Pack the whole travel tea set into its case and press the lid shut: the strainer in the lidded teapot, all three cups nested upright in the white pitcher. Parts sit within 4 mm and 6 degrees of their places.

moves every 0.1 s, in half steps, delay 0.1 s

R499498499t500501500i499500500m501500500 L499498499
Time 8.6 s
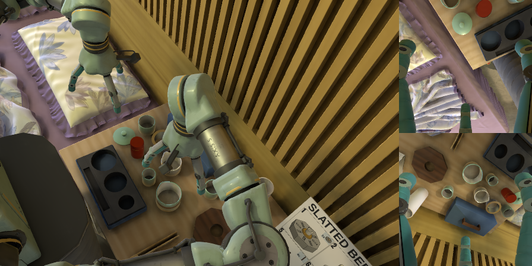C556 R515679344500600500441500581142t500418647i571541647m429541647e540632280 L459686401500600500559500419142t500582647i571459647m429459647e401641439

R499500496t500509500i492496500m508496500
R497502494t500512500i490494500m510494500 L499496501
R496504490t500511500i491494500m509494500 L497496503
R494508486t500508499i491495499m509495499 L497496506
R490514482t500506500i491495500m509495500 L496498510
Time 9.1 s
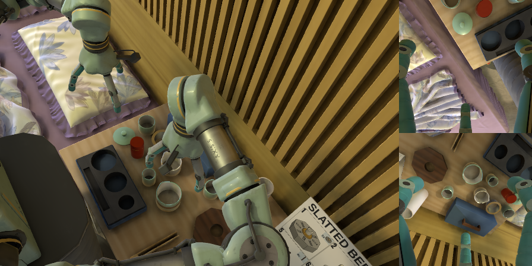C556 R515679344499600500441500581123t500431647i560535647m440535647e540633279 L459686402500600500559500419142t500582647i571459647m429459647e401641439

R489518477t500505500i491495500m509495500 L496498516
R486524472500502500500t500506500i490494500m510494500 L496498521
R485528467t500507500i490494500m510494500 L495498527
R483532463t500508500i490494500m510494500 L495498530
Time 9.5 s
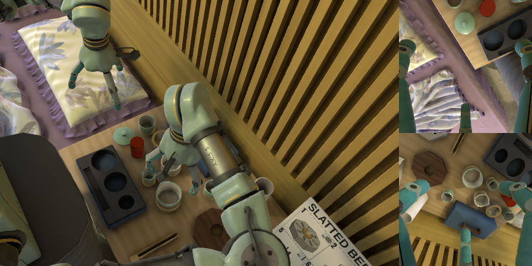C556 R514682341499600500442500581104t500437647i550529647m450529647e541635277 L458686404500600500559500419142t500582647i571459647m429459647e399641439

R483534463500502500500t500508500i490494500m510494500 L493498532
R483534460t500508500i490494500m510494500 L494498534
R482536459500502500500t500508500i490494500m510494500 L493498535
R481536460500502500500t500508500i489494500m511494500 L494498534
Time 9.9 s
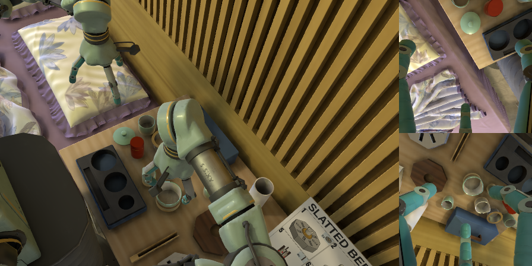C556 R511689335500600500443500582075t500448647i537521647m463521647e542641272 L457686410500600500559500419142t500582647i571459647m429459647e394640439

R482538462t500511500i490494500m510494500 L494498534
R482538462500502500500t500512500i495497500m505497500 L494498534
R482538459t500512500i496498500m504498500 L494498534
R482538459500502500500t500509500i499499500m501499500 L494498534
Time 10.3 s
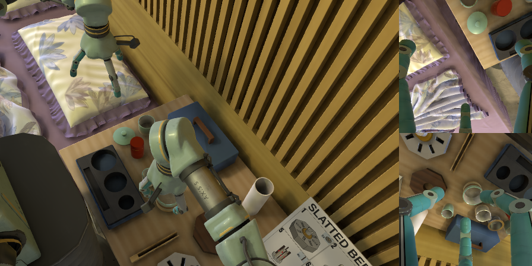C556 R508695329500600500443500582052t500461647i527516647m473516647e543646268 L457686416500600500559500419142t500582647i571459647m429459647e391640440

R481540457500502500500t500508497i487492495m513492495 L494498534
R482540459t500504500i499499500m501499500 L494498534
R482542462500502500500t500507498i492495497m508495497 L494498534
R485544464t500514496i486492493m514492493 L495498532
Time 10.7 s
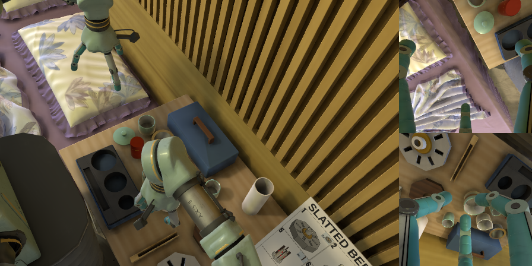C556 R506701323500600500444500583035t500470645i520511645m480511645e543650264 L456686422500600500559500419142t500582647i571459647m429459647e389639440

R486546469500502500500t500500501i504503501m496503501 L495496532
R488550470 L495496532
R488552473 L494496534
R488554476 L494498534
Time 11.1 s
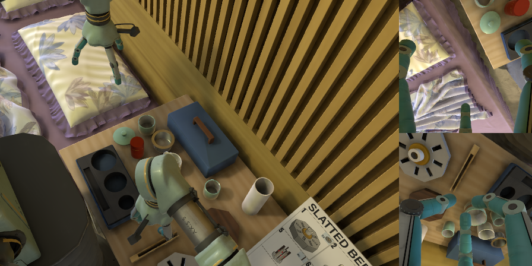C556 R503709318500600500445500584032t500474646i520511645m480511645e542656260 L455686427500600500559500419142t500582647i571459647m429459647e387639440

R489554480 L494498534
R492554486 L495498532
R494552489 L493498532
R496548493 L493498530
